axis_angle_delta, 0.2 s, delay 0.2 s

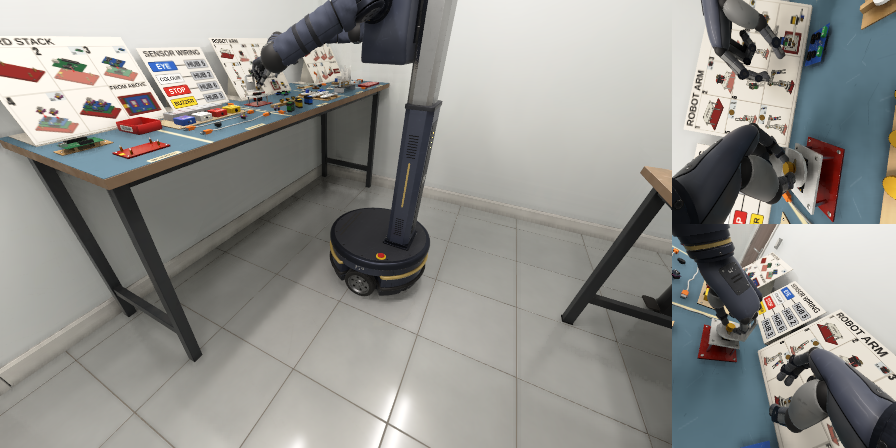R 707 -82 965, 15 22 -96, 55 79 26, 33, tips 15 23 125, 24 71 125, 7 71 125, -10 41 66, -22 39 60. L 648 90 929, 27 40 -88, -83 56 0, 5, tips 15 -33 123, 16 -62 124, 6 -45 63, -10 -43 56, -22 -42 51. Base. Camera -370 1202 1127, 39 -73 -55, -88 -48 2

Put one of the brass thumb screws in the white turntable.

right position: 0.0 0.0 0.0; gripper: 3.3; thumb: 0.0 0.0 0.0; index: 0.0 -0.1 0.0; middle: 0.0 -0.1 0.0; ring: 0.0 0.0 -0.1; little: 0.0 0.0 0.0
left position: 0.0 0.1 -0.3; rotation: 0.02 0.04 -1.00 11.0; gripper: 0.0; thumb: 0.2 -1.7 -0.6; index: 0.3 1.8 -0.7; middle: 0.0 0.0 0.0; ring: 0.0 0.0 0.0; little: 0.0 0.0 0.0
base: 0.0 0.0 0.0
